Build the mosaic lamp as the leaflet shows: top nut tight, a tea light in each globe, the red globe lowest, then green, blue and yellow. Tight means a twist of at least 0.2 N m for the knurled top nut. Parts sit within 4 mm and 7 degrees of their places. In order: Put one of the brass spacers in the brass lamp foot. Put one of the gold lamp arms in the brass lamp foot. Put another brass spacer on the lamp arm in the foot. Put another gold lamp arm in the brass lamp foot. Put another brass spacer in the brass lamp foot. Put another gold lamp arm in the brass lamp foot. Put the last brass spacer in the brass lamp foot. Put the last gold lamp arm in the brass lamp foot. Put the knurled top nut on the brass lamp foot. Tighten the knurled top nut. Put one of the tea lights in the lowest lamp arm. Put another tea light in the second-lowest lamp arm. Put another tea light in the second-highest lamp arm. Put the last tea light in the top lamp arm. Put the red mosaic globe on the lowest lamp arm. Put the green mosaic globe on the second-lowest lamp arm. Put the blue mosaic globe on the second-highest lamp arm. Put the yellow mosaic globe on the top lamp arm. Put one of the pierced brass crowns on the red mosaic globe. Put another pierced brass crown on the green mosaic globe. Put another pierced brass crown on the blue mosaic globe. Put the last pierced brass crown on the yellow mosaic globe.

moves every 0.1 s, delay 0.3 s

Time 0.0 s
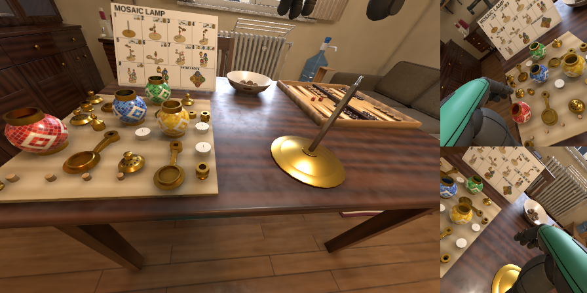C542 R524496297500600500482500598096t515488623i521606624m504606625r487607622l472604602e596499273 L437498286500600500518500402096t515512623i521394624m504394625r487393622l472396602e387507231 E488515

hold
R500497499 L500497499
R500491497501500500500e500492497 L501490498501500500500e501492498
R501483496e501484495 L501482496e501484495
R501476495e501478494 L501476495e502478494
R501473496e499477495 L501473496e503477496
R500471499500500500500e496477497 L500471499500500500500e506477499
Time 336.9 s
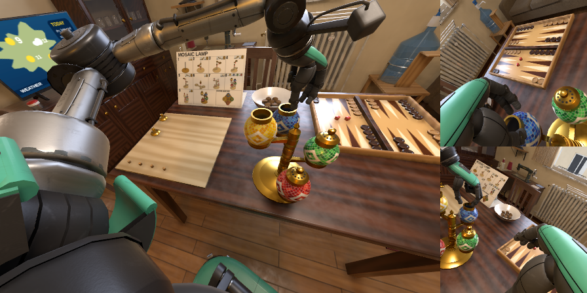C546 R609533283464592513489481598096t515488623i521606624m504606625r487607622l472604602e616540185 L543552335501600500419501441029t515476624i524431625m506431625r490460566l478461560e439518326 E535537

L453509527
L453510526500501500500
L452511525
L452511524
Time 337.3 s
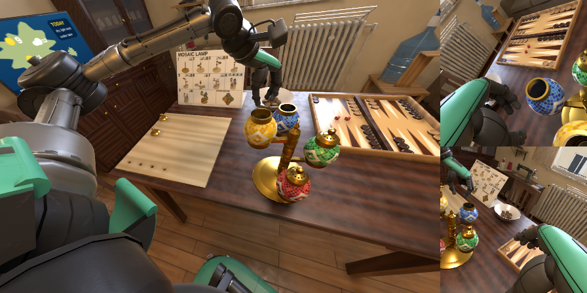C546 R609533283464592513489481598096t515488623i521606624m504606625r487607622l472604602e616540185 L524555347500600500418500442029t515476624i524431625m506431625r490460566l478461560e421524321 E535537

L452511524500501501500
L452512525
L452513524500501500500
L452513523500501500500
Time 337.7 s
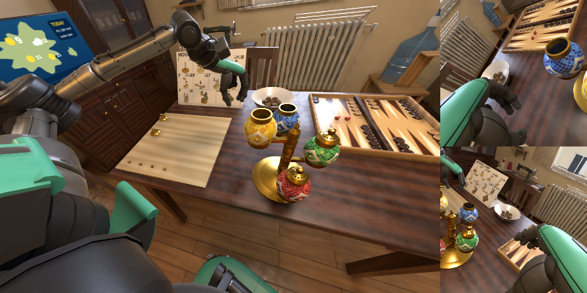C546 R609533283464592513489481598096t515488623i521606624m504606625r487607622l472604602e616540185 L503560358501600500418501443029t515476624i524431625m506431625r490460566l478461560e407530313 E535537

L452514523
L453515522500501500500
L452515521e491505488
L451515520500501501500e493505490
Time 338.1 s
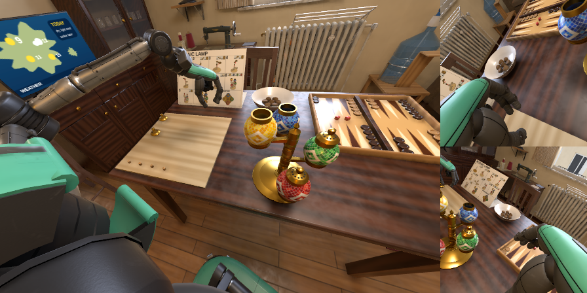C546 R609533283464592513489481598096t515488623i521606624m504606625r487607622l472604602e616540185 L483566368501600500417501445029t515476624i524431625m506431625r490460566l478461560e398533304 E535537

L451515520e495505492
Re499501501 L451514520500501500500e496503494
L451516519e498503497
L451515518
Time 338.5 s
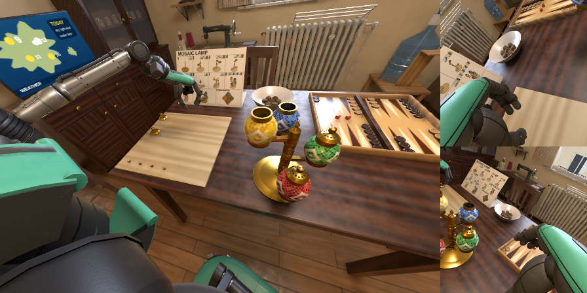C546 R609532282464592513489481598096t515488623i521606624m504606625r487607622l472604602e616540185 L462571377500600500416500446029t515476624i524431625m506431625r490460566l478461560e393534299 E535537

L450520516500501501500
L451519516
L452520515500501501500
L451521514
